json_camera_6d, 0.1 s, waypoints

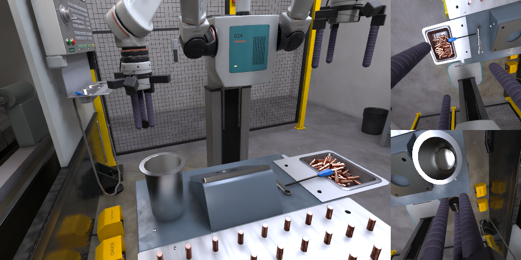R -134 -18 597, 5 93 36, -63 31 -71, 22. L 373 -181 597, 5 92 38, -96 15 -23, 116. Camera 1137, -5 -92 -38
{"right": {"position": [-0.134, -0.018, 0.597], "rotation": [0.773, 0.188, -0.606, -0.632, 0.310, -0.710], "gripper": 0.022}, "left": {"position": [0.373, -0.181, 0.597], "rotation": [0.265, 0.352, -0.898, -0.963, 0.148, -0.226], "gripper": 0.116}}

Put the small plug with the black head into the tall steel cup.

{"right": {"position": [-0.109, -0.005, 0.564], "rotation": [0.678, 0.236, -0.696, -0.733, 0.283, -0.619], "gripper": 0.000}, "left": {"position": [0.374, -0.181, 0.597], "rotation": [0.265, 0.352, -0.898, -0.963, 0.147, -0.227], "gripper": 0.116}}
